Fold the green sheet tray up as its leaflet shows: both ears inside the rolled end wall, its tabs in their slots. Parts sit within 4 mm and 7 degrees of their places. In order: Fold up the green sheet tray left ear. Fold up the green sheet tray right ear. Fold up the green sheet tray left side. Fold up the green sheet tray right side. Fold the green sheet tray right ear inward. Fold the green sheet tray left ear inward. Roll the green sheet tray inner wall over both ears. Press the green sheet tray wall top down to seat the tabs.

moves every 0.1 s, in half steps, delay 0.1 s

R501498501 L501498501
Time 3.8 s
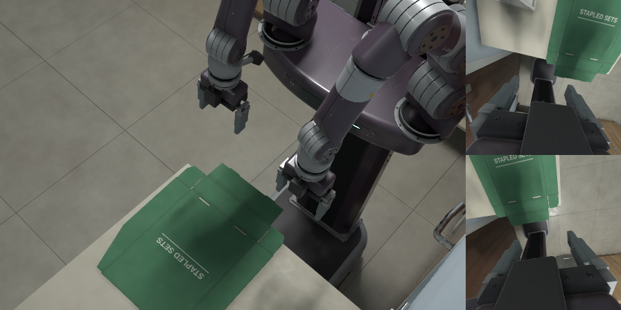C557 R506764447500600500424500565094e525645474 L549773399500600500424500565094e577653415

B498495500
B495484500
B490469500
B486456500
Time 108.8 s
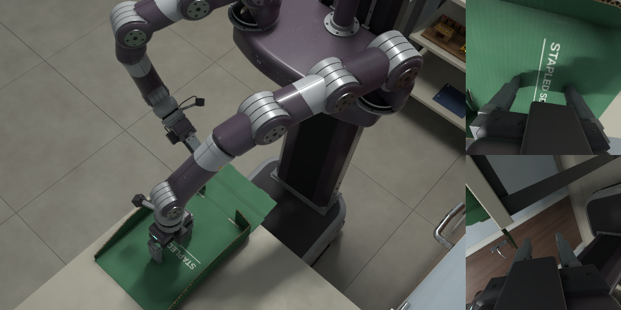C557 R496846470562550439483584552051e451748502 L478833399500600500432500426094e526734425

R507504493479508473500
R506504494480508475500
R504502493482510476500
R506502494484508479500
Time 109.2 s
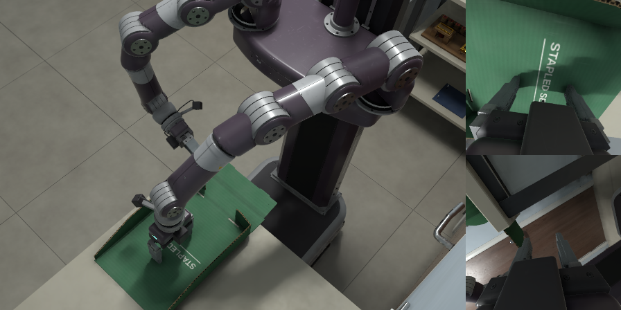C557 R497847468566528430503592539051e454761508 L478833399500600500432500426094e526734425

R504502493486506480500
R504502493487506484500
R506500492489506486500
R504500493492506489500
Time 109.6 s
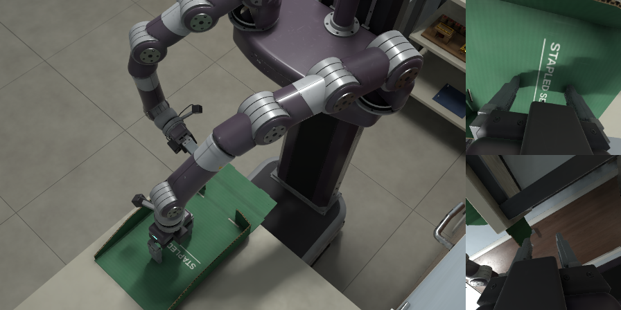C557 R498848467565510425518594528051e460773511 L478833399500600500432500426094e526734425

R507500493494504492500
R513500490496502496500
R521500482
R501498499500500500500 L501498499
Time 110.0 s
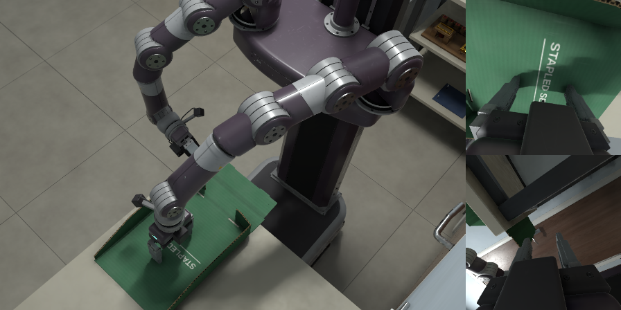C557 R501848464564505424523594525051e462777509 L478833399500600500432500426094e526734425

R491498508
hold
L503500503
hold
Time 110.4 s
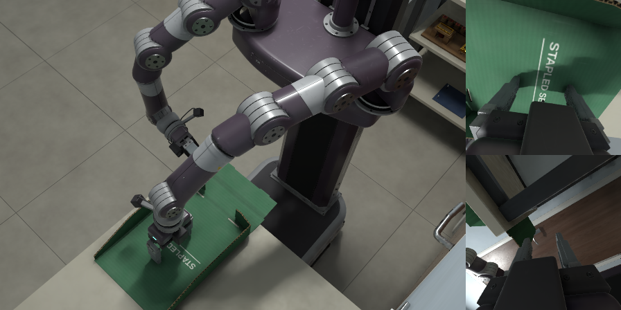C557 R499848466564505424523594525051e462776510 L477833399500600500433500426094e526734425

R503498500500500500466
R503492497501502501500
R506480492503508503500
R507474487503510503500 L504502501
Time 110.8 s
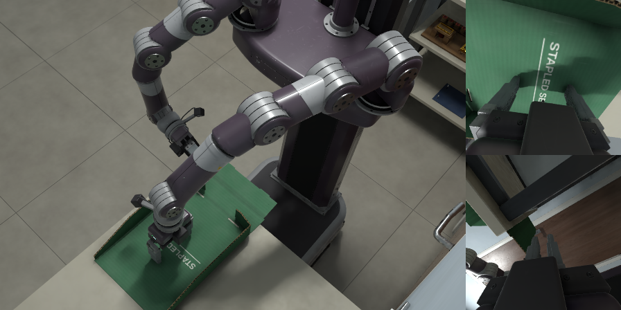C557 R500846465562506422523594526017e460774510 L477833399500600500433500426094e526734425

R509476483501508501500 L504504501
R513482482
R517488483499502501500 L504506501
R520492483
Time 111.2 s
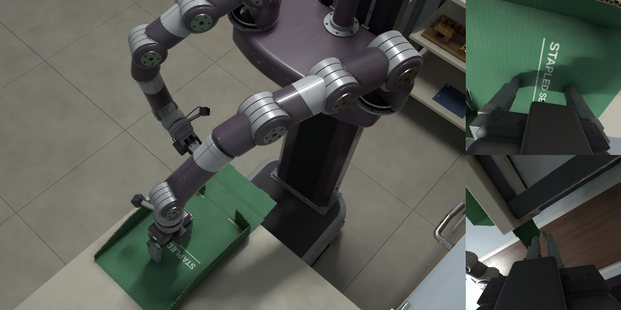C557 R501843461560507420523594526017e459770507 L477833399500600500433500426094e526734425

R524496482
R521488487501502499500
R514476497506506497500
R507470501508510497500
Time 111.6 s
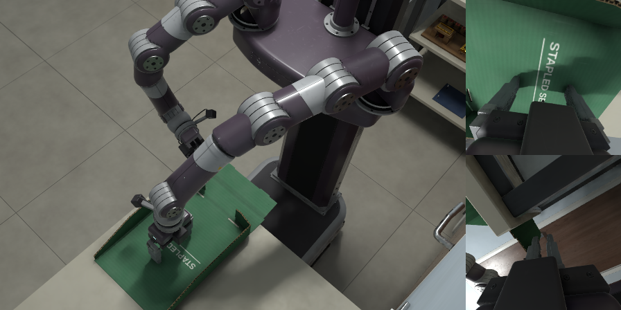C557 R505841459558508419523594526017e460770502 L477833399500600500433500426094e526734425

R504470501508510497500
R503472500508508497500
R504470499508508497500
R504472499510510496500
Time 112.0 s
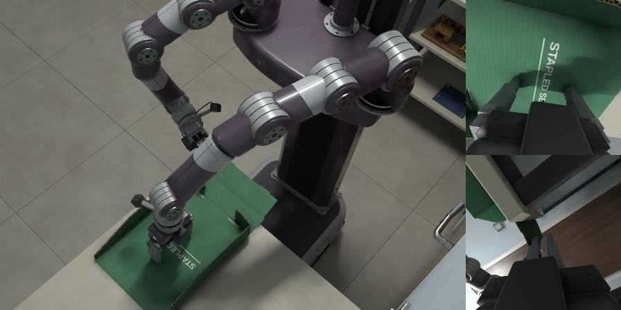C557 R506835459553512416527591530016e457763502 L477833399500600500433500426094e526734425

R503474497510510496500
R501474496510510496500
R501474496510510499500
R500476494511510497500
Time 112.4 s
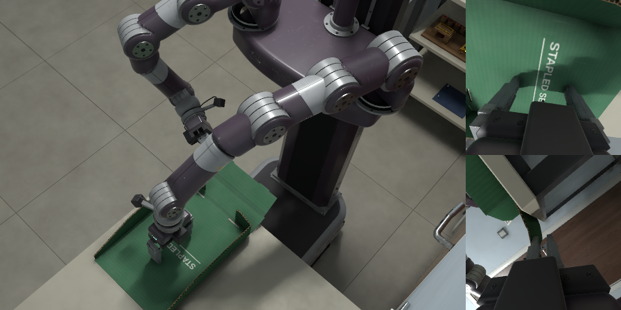C557 R506830458546518413532588535016e455757501 L477833399500600500432500426094e526734425

R499476496511510497500
R497476494511510497500
R497476492511510497500
R497478492514512497500
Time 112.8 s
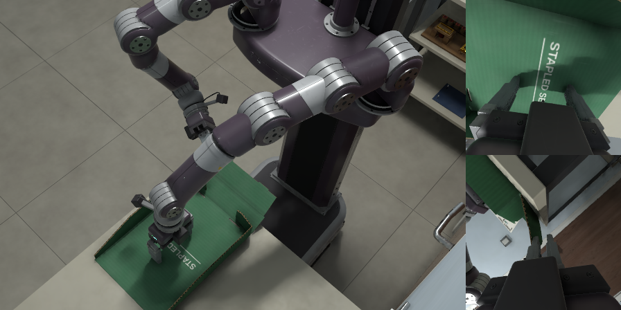C557 R505825457540525412537584541016e454750499 L477833399501600500432500427094e526734425

R497478489514512497500
R496478487516512499500
R494480486516512499500
R494482486516512499500
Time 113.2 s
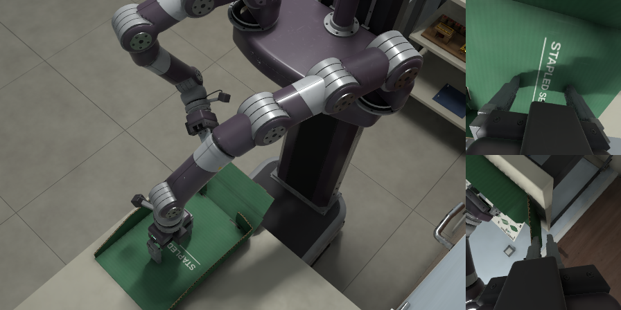C557 R504821454533536413543577548016e455740492 L477833399501600500432500427094e526734425

R494484486516512499500
R494484486517512500500
R493484484517512500500
R493486484517512500500
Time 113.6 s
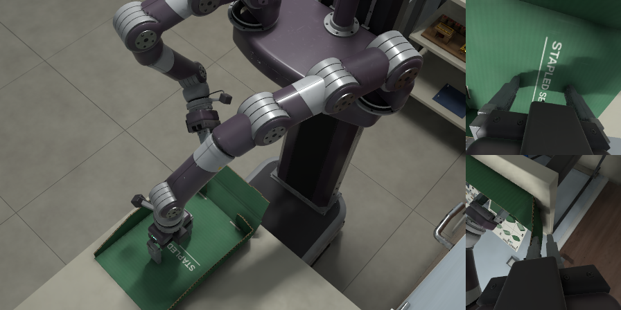C557 R502818452527546415548570553016e457733486 L477833398500600500432500426094e526734425

R493486482517510500500
R494490486511508500500
hold
hold
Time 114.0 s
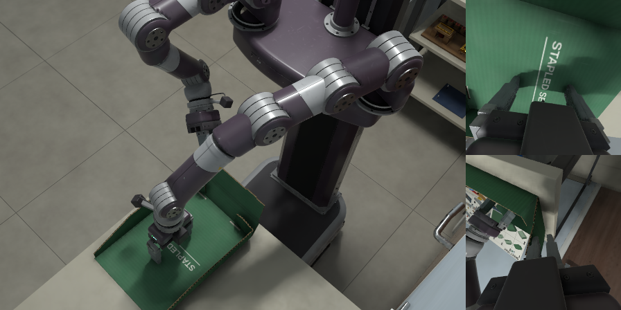C557 R501816450521554419552564557016e463724478 L477833398500600500432500426094e526734425

hold
R501498499499500501534 L504510501
R501498499501500501500 L504512501
R501500496506504500500
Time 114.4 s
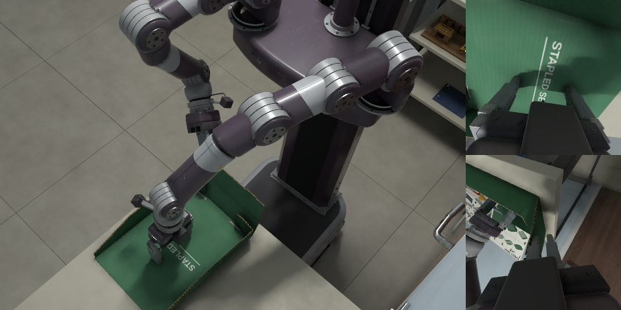C557 R501816449521554419552564556016e463724478 L477833398500600500432500426094e526734425

R500500494511510500500
R496500493516514501500
R494498492518514501500
R493496487518514501500
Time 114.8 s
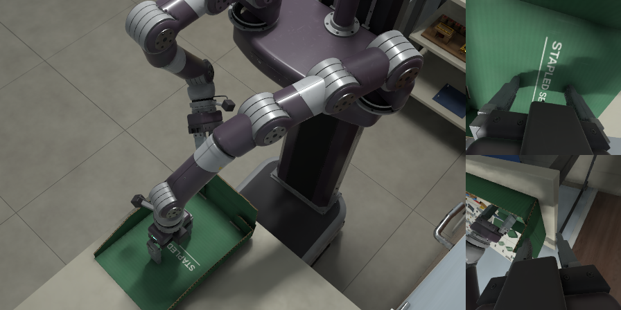C557 R500816448514563423556558558050e469719471 L477833398500600500432500426094e526735425

R492494486521514501500
R489494483523512503500
R486494480524512504500
R486496480523512506500
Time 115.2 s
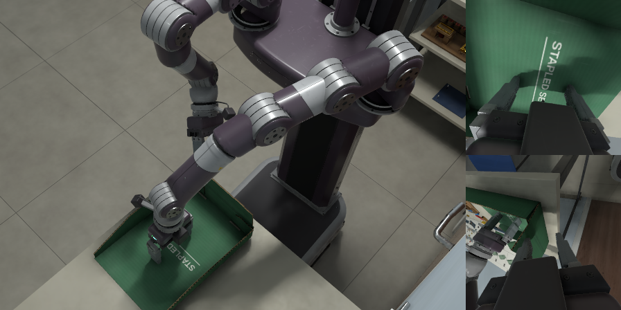C557 R498815446508573432560551561050e476711466 L477833398500600500432500426094e526735425

R489496483523510506500
R492496489520508506500
R493496490516508507500 L506512503
hold
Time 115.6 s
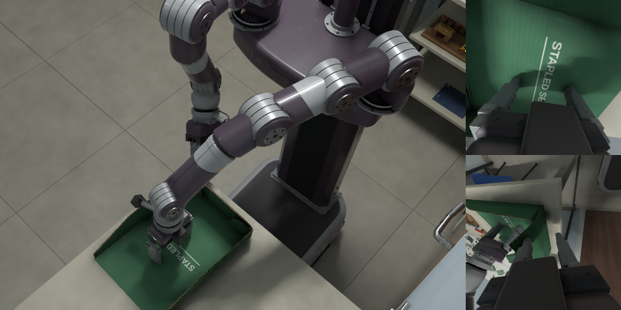C557 R496815444500583444563543564049e486701462 L477833398500600500433500426094e526735425

hold
R497498494499500501500
hold
hold
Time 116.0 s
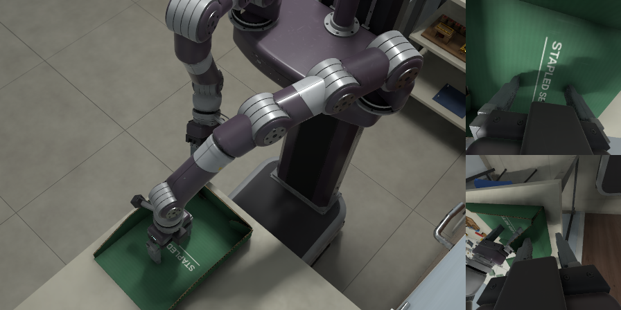C557 R496815443498584446564542564049e489699461 L477833398500600500433500426094e526735425

hold
R496496493500500503500
R494492489503502503500
R493492487504502504500
R493492487503502506500
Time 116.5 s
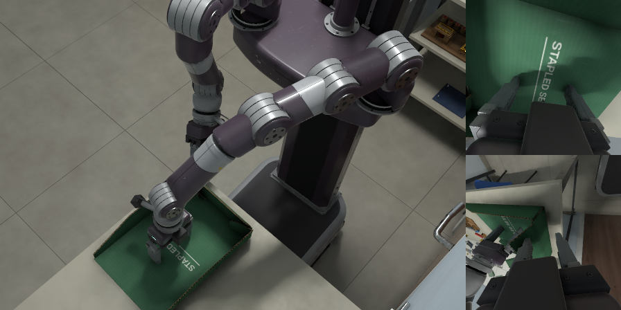C557 R496814443497585448564541564049e491697461 L477833398500600500433500426094e526735425

R490494484503502506500
R489494483504504504500
R489498483506504506500
R490500484506504506500
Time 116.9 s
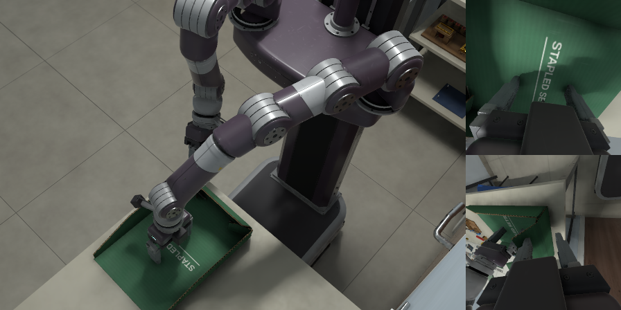C557 R494814441494587451564541565049e493695461 L477833398500600500433500426094e526735425

R489500486506504506500
R489500486507502504500
R489504486508502506500
R489508486508504506500
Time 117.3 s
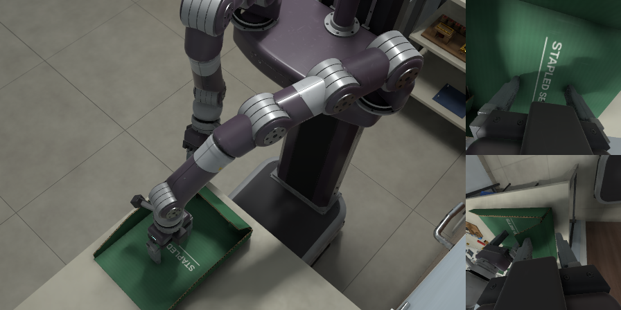C557 R492814439490589456565539565049e496693460 L477833398500600500433500426094e526735425

R492510489507504504500
R494510492507502501500
R497512494507502501500
R499512496507502501500
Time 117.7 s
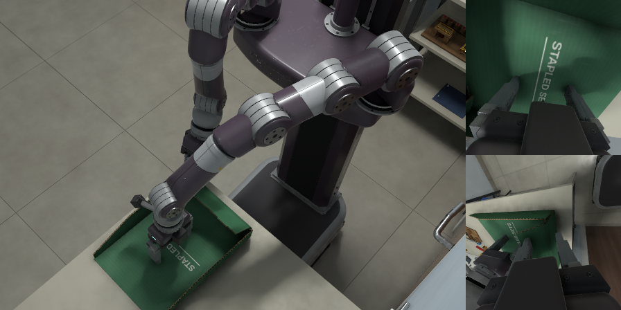C557 R491816437487592463566536566050e499694458 L477833398500600500433500426094e526735425

R499514499508502500500
R500514500508500500500
R501512501507500499500
R504512501506500497500
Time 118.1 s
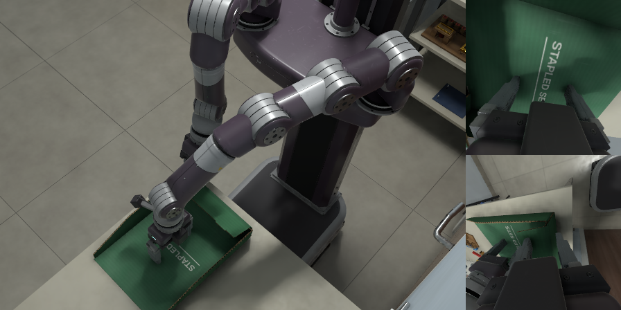C557 R490818436485594468566533567051e500695457 L477833398500600500433500426094e526735425

hold
hold
hold
R504506504504500499500
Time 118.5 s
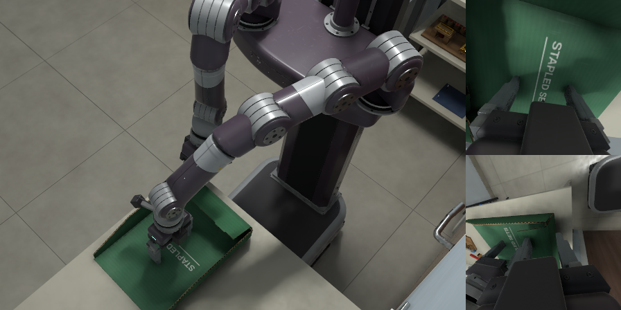C557 R490819436485594469567532567051e500695457 L477833398500600500433500426094e526735425

R504508504
R506510506504500496500
R507510507506500494500
R507510507
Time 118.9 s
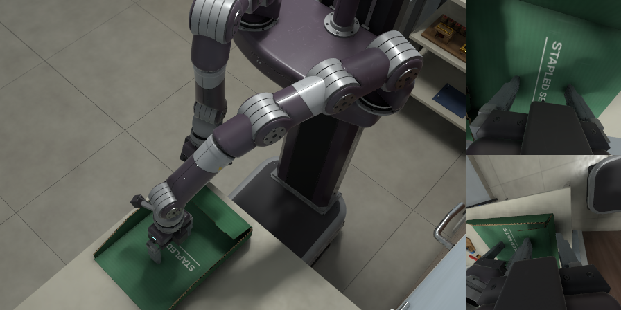C557 R490819437486595471567531567051e500696457 L477833398500600500433500426094e526735425

R507510507506500497500
hold
hold
hold
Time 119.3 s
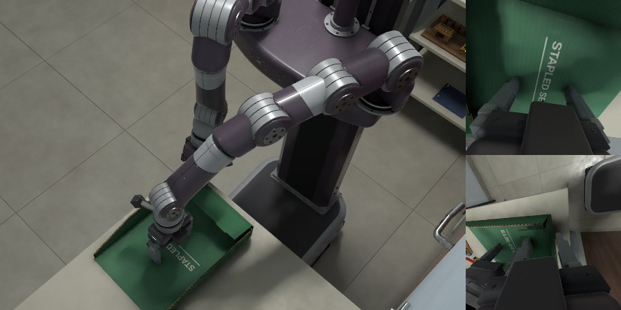C557 R491820437486595473567529568051e501696457 L477833398500600500433500426094e526735425

R503508503504500496500
R503510503507500496500
R503512503508500494500
R501514504510500493500
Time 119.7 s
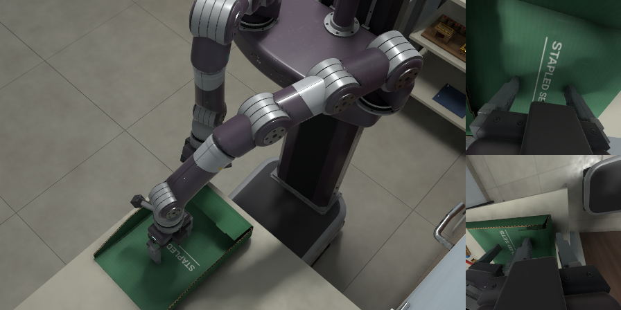C557 R491821437487596475568527568051e500696457 L477833398500600500433500426094e526735425

R503516506510500493500
R504516507510500493500
R506516506511502494500
R506512506513502493500
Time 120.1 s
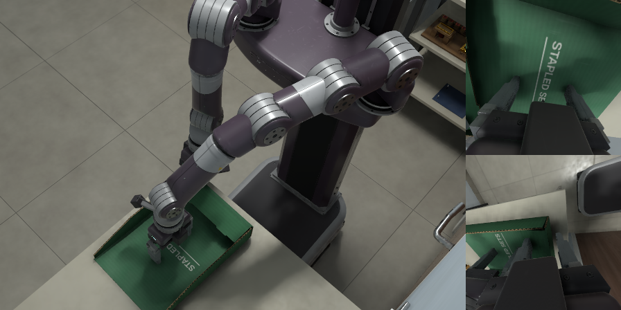C557 R491823437490598482569520570050e500698456 L477833398500600500433500426094e526735425

R506510506513500493500
R506510506510500493500
R507512507508500494500
R506510508510500496500
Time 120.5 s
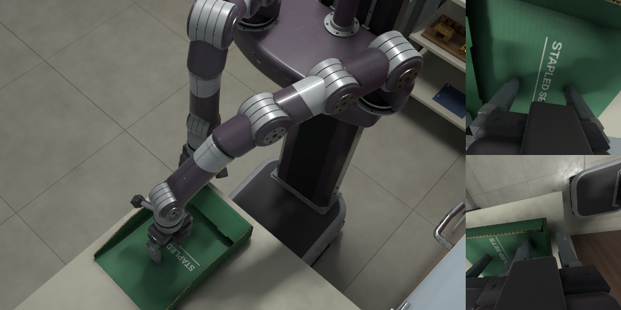C557 R491824438494599488570513570051e499699455 L477833398500600500433500426094e526735425

R506510508510500496500
R507510507508500494500
hold
hold
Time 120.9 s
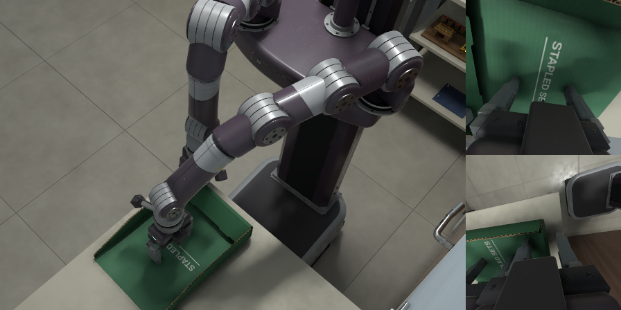C557 R492825438496600492570509571051e499700455 L477833398500600500433500426094e526735425

hold
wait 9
Re500506503
Re500506503
Re500506503
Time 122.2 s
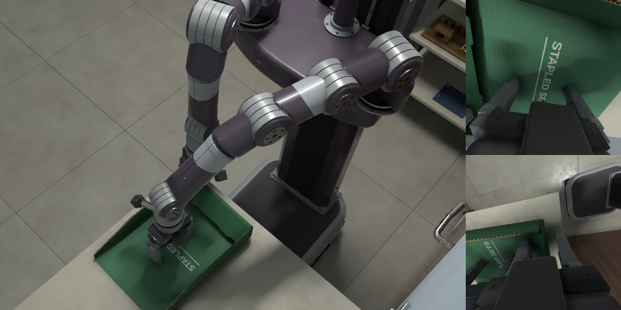C557 R492826438496600492570509571051e499700455 L477833398500600500433500426094e526735425

Re500506503
Re500506503
Re503506506
R503504503504502499500
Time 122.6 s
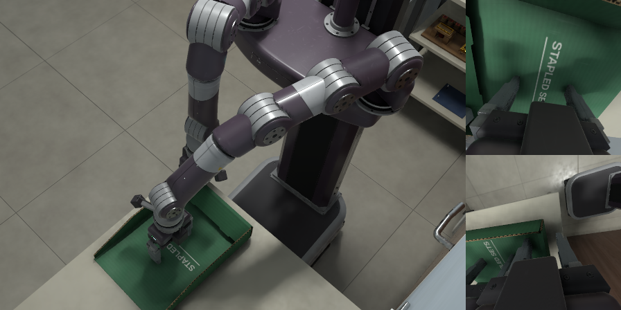C557 R492826438496600492570508571051e499700455 L477833398500600500433500426094e526735425

R504506504506502497500
R504508504507500499500
R504510504507500499500
R504510504507500499500
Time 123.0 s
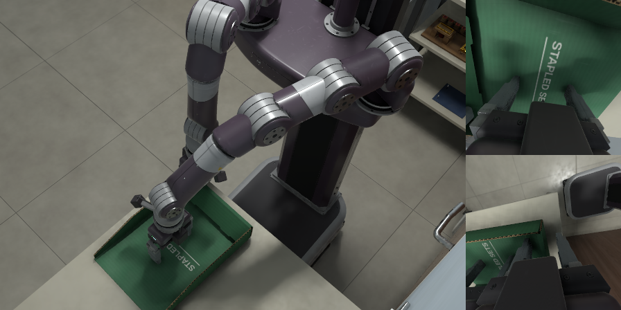C557 R492826439497600493570507571051e499700455 L477833398500600500433500426094e526735425

R504510504
R503510503507500501500
R504512504507502501500
R503514506507502501500
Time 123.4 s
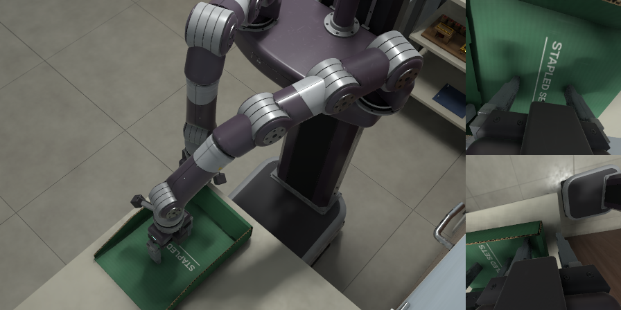C557 R492828438498600496570504571051e499702454 L477833398500600500433500426094e526735425

R504514507
hold
hold
R506506508503500500478
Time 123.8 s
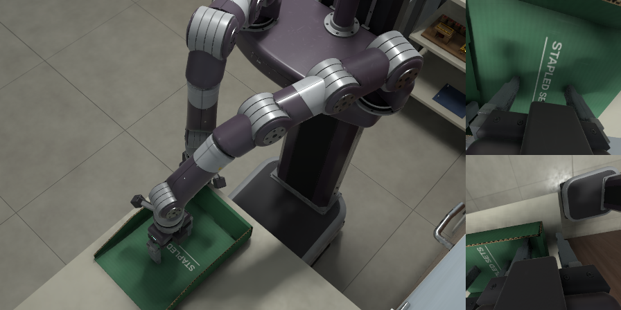C557 R492829438498600498571503571051e499703453 L477833398500600500433500426094e526735425

R506502508
R504500510501500499500
R504498510
R504496510
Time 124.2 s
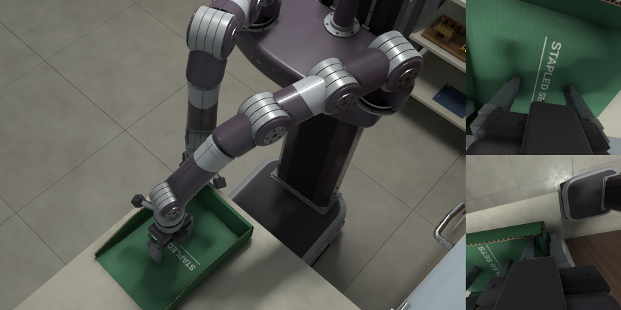C557 R492829438498600497571504571029e499703453 L477833399500600500433500426094e526734425

R506496508
hold
hold
hold
R504498507503500500471
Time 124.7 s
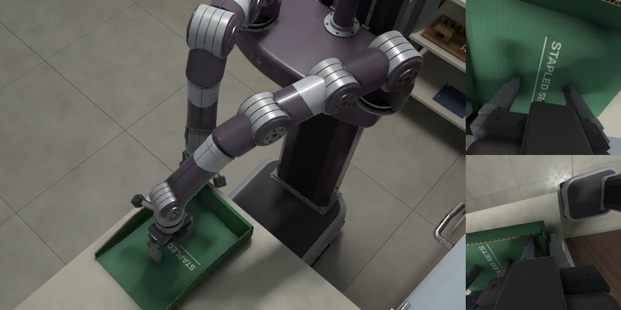C557 R492828438498600498571503571029e499702454 L477833399500600500433500426094e526734425

R506496508
hold
hold
hold
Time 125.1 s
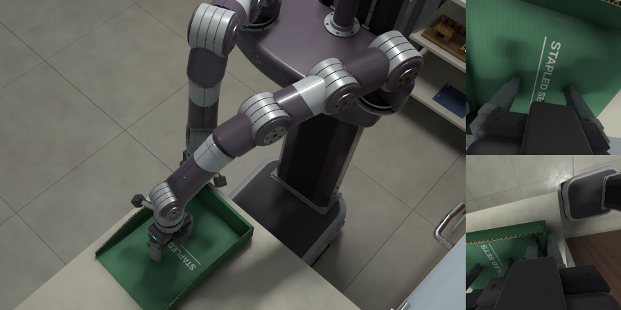C557 R493827438497600497571504570019e500702454 L477833399500600500432500426094e526734425

hold
hold
hold
hold
R504500510
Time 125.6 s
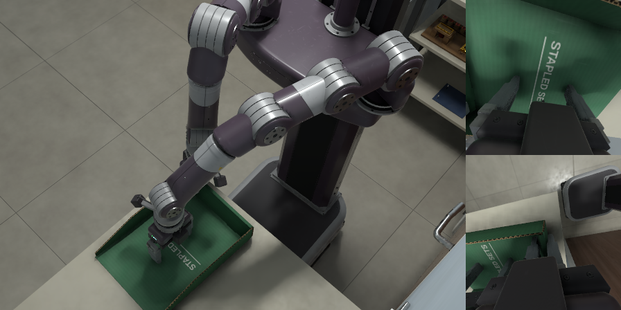C557 R492827438497600497571505570019e500702454 L477833399500600500433500426094e526735425

R504496510
R506494511
R506492511
R504492510
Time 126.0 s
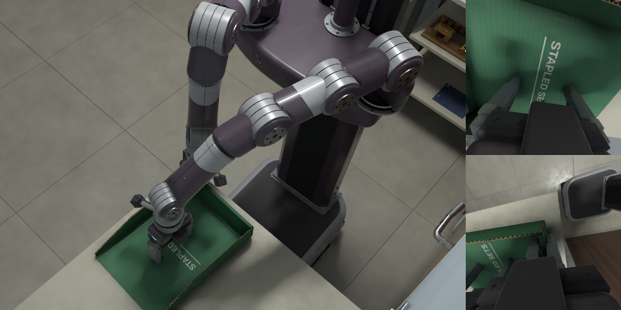C557 R492827438497600497571504570016e500701454 L477832398501600501433501426094e526735425

R503492508
hold
R504494507
R504494507
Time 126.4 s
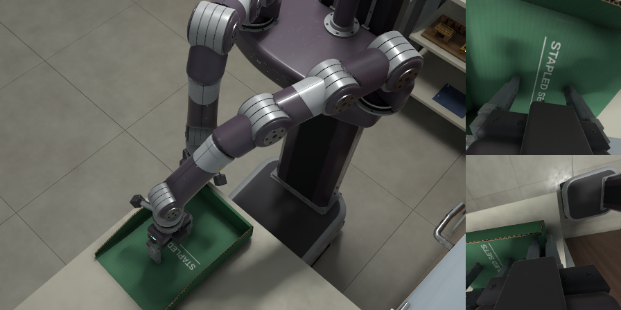C557 R493826438497600497571504571014e500701454 L477832398501600501433501426094e526735425

hold
hold
R503494508507498496500
R504494510509498492500
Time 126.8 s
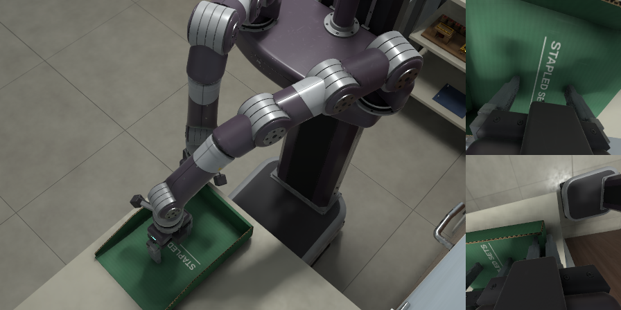C557 R493826438498600498571503571014e499701454 L477832399501600501433501426094e526735425

R506496508510500490500
R506494508511500489500
R504494507513500490500
R506494506510500490500 L506516500
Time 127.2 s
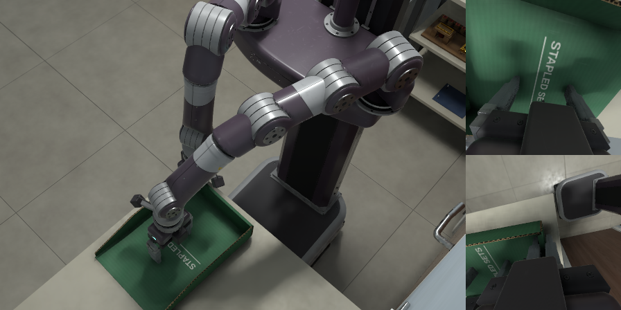C557 R493826439504600504570494571013e498702454 L477832399501600501433501426094e526734425

hold
hold
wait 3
R501496504503500497500
R501498504504500496500
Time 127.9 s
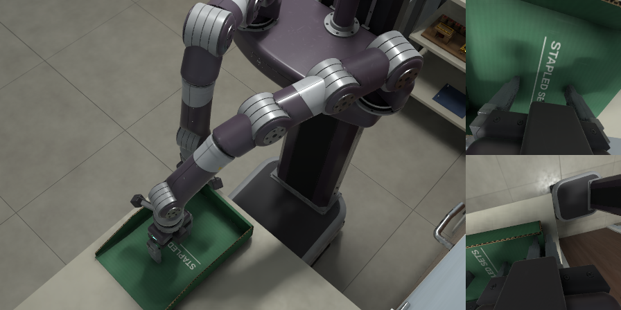C557 R493826439506600506570491570013e497702454 L477832399501600501433501426094e526734425

R504500504
R504502504506500494500
R501502504
R501502504
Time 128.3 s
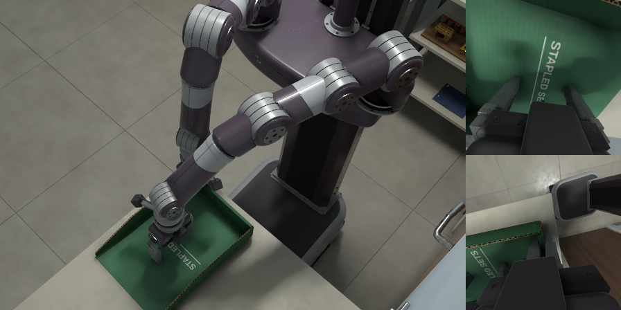C557 R494827439507600507570490570013e497703454 L477833399500600500433500426094e526734425

R501502504506500494500
hold
hold
R501502504506500497514
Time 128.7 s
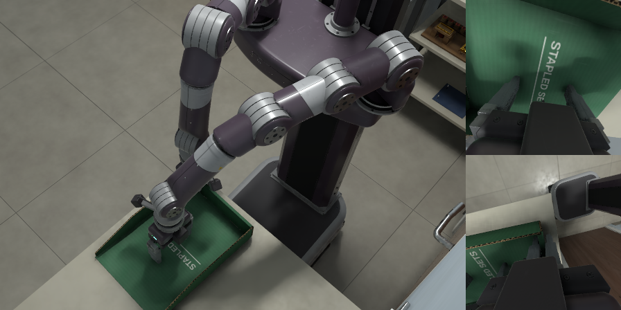C557 R494827439508599507570489570014e497704454 L477833399500600500433500426094e526735425

R501502504506500497513
hold
hold
hold
